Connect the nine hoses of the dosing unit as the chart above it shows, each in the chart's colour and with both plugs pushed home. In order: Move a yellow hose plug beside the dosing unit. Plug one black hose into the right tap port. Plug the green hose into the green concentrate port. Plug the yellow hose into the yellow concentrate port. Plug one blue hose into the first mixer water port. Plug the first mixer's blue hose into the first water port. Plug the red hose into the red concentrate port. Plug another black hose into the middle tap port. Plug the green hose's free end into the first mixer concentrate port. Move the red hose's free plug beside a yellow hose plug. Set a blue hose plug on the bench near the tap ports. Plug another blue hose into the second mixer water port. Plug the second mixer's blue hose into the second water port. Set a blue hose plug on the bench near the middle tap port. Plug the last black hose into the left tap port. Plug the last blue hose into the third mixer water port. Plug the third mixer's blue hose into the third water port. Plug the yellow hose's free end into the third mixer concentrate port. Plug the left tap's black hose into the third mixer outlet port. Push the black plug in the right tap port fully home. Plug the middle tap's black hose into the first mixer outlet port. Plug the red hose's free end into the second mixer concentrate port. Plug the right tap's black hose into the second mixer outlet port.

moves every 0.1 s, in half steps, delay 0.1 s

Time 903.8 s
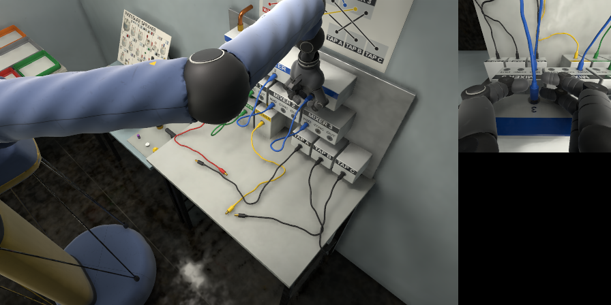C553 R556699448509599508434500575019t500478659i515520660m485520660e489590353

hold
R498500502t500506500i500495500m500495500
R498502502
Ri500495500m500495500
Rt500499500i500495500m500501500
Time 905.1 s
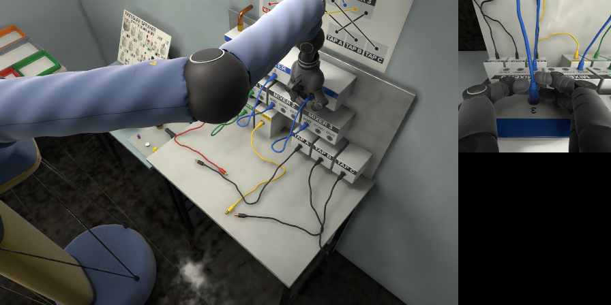C553 R556700448509599508434500575010t500480659i515507661m485518660e489591353

Rt500511495i500493495m500493497
Rt500514493i500490494m500490496
hold
Ri500490495
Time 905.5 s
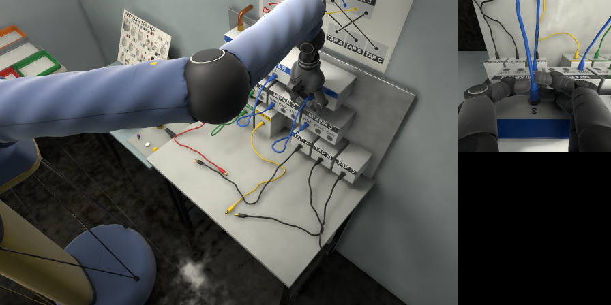C553 R556700448509599508434500575006t500483658i515507660m485516659e489591353

hold
Rm500491496
hold
R500496504
R502496506
R502494508
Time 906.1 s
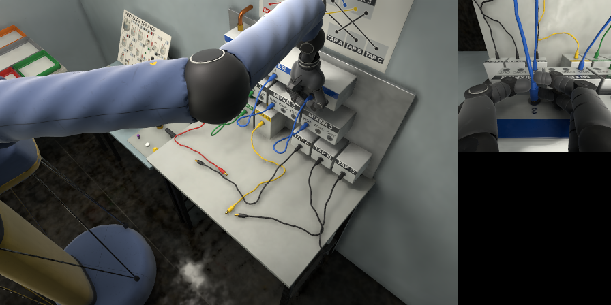C553 R556700448509599508434500575006t500483658i515506660m485516659e489591353

R504496510
hold
hold
R504494510
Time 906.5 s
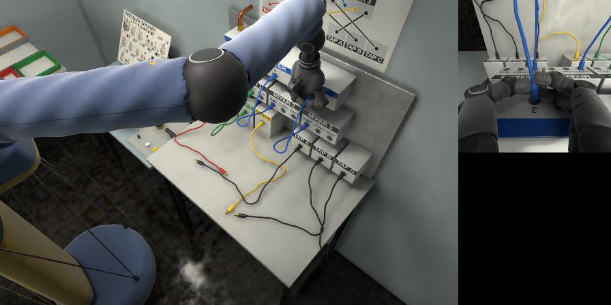C553 R556700448509599508434500575006t500483658i515506660m485516659e489591354

hold
hold
R502496506
R502496506
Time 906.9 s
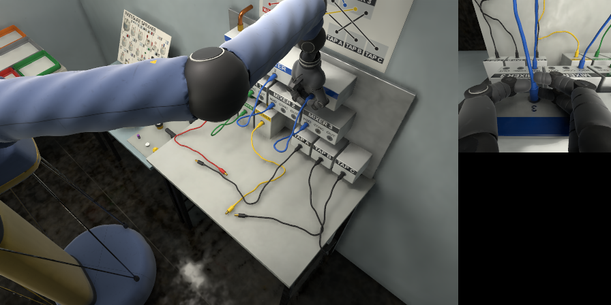C553 R557700449509599508434500575006t500483658i515506660m485516659e489591355

R502496508
hold
R504496510
hold
hold
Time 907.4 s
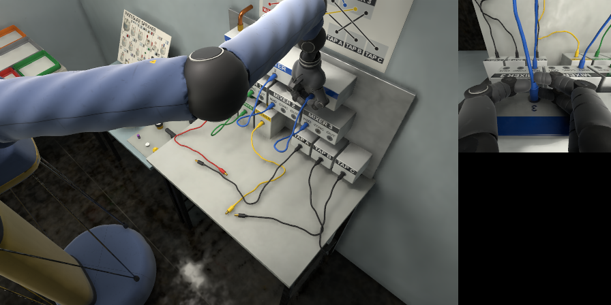C553 R557700449509599508434500575006t500483658i515506660m485516659e489591355

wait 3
R498496504
R500496506
R500496504
R498494504
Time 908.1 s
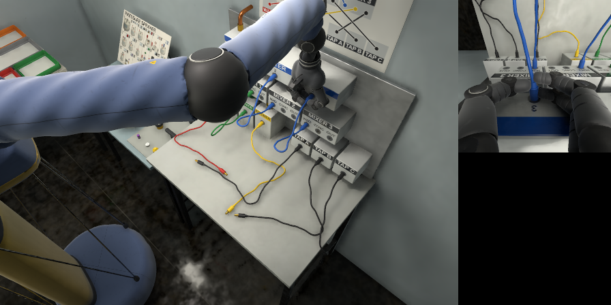C553 R557700449509599508434500575006t500483658i515506660m485516659e489591355

R498494502
R496494500
R494494498
R492496496
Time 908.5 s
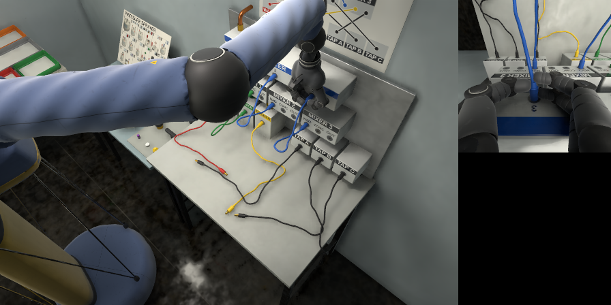C553 R557700449509599508434500575005t500483658i515506660m485516659e489591354

hold
hold
hold
hold
Rt500512494i500490495
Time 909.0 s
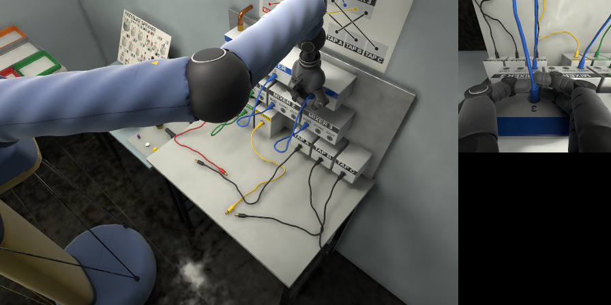C553 R557700449509599508434500575005t500483658i515506659m485515659e489591354

hold
hold
R496496500m500491496
hold
hold
hold
R496496500
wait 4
Rt500507496i500497497m500495497
Rt500499499i500508499m500501499
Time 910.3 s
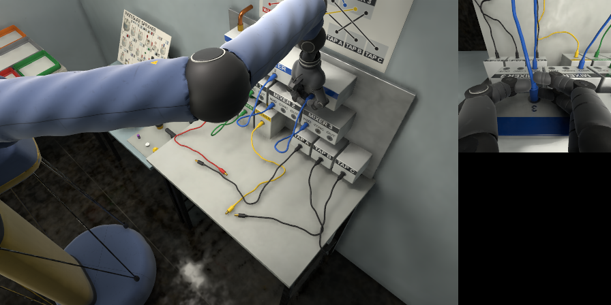C553 R557700449509599508434500575005t500483658i515506660m485516659e489591354

Rt500494500i500514500m500506500
Rt500494500i500515500
Rt500494501m500505501
Rt500498501i500505501m500502501
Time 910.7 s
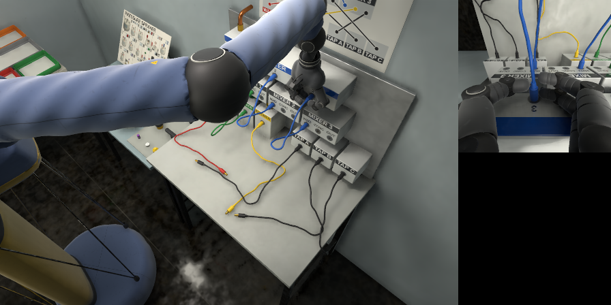C553 R557700449509599508434500575017t500479658i515517659m485520659e489591354

Ri500501500
Rt500501500i500499500
Ri500499500
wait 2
R494490498
